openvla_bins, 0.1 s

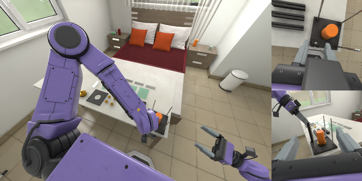R 330 230 464, -77 -51 37, 63 -60 49, 94. L 80 154 539, 21 20 96, 91 32 -26, 40. Base. Camera 694, 0 -63 -77

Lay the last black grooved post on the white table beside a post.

128 128 128 128 128 128 255 127 128 129 128 128 128 110 128 128 128
